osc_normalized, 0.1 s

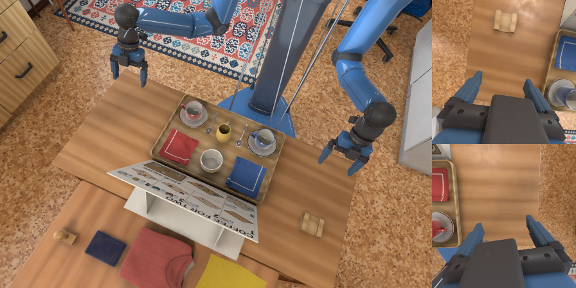R 431 -480 137, 34 0 -94, 17 -98 6, 94. L 434 307 135, 34 -1 -94, -1 -100 0, 92. Base. Camera 891 6 926, -41 -11 -91, -40 91 7

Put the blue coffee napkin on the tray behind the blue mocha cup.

done
